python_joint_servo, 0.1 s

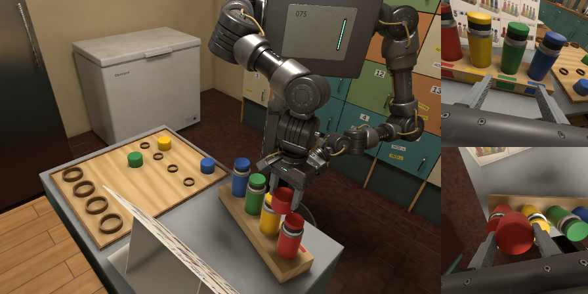R joints 94 4 -113 65 -71 14 13, 608 -93 1009, -1 0 -100, -66 -75 0, 59. L joints 9 24 -63 110 -1 -26 21, 390 -48 901, 51 -77 -37, -83 -56 0, 75. Torso joints 858. Base. Camera 1185 -211 1550, -82 -7 -57, -11 99 3
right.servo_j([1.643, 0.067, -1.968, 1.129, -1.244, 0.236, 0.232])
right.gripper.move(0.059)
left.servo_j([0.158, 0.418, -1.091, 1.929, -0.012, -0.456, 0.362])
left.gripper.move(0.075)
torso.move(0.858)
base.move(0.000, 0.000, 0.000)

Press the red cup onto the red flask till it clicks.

right.servo_j([1.617, -0.049, -2.008, 0.935, -1.234, 0.293, 0.172])
right.gripper.move(0.049)
left.servo_j([0.158, 0.417, -1.091, 1.929, -0.012, -0.457, 0.362])
